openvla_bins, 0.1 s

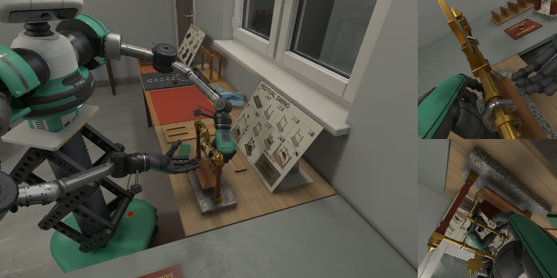R -63 49 816, 86 -51 0, 33 57 75, 96, tips 15 -25 116, 21 119 117, 4 119 118, -12 119 114, -28 113 96. L 21 98 917, -26 83 50, -31 -56 77, 64, tips 15 7 124, 15 -100 125, 6 -45 63, -10 -43 56, -22 -42 51. Base. Camera 697, 1 -82 -58

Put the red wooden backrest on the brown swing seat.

128 128 128 128 128 128 255 128 128 128 128 128 128 128 128 128 128 128 128 128 128 128 128 128 128 128 128 128 176 128 130 128 128 127 128 128 128 128 128 128 128 128 128 128 128 128 128
